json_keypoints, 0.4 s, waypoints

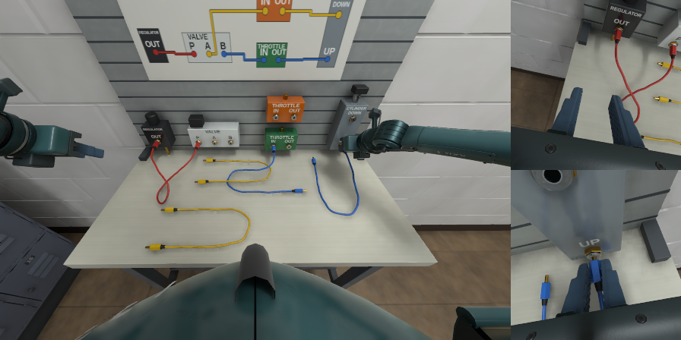R 609 -328 74, 70 0 -72, 1 -100 1, 15. L 425 395 201, 63 2 -78, 1 -100 -1, 34. Base. Head 0 45. Camera 110 0 456, 71 0 -70, 0 -100 0
{"right": {"points": [525.2, -328.7, 159.7, 608.6, -310.9, 73.6, 609.0, -345.5, 73.7]}, "left": {"points": [348.9, 393.1, 294.5, 424.9, 368.3, 201.0, 424.2, 422.2, 201.7]}, "base": [0.0, 0.0, 0.000], "head": [-0.001, 0.780]}

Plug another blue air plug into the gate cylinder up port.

{"right": {"points": [540.3, -329.1, 159.3, 624.3, -318.8, 73.6, 624.5, -339.2, 73.7]}, "left": {"points": [349.7, 392.9, 294.1, 425.6, 368.1, 200.6, 424.9, 422.1, 201.3]}, "base": [-0.1, 0.0, 0.000]}
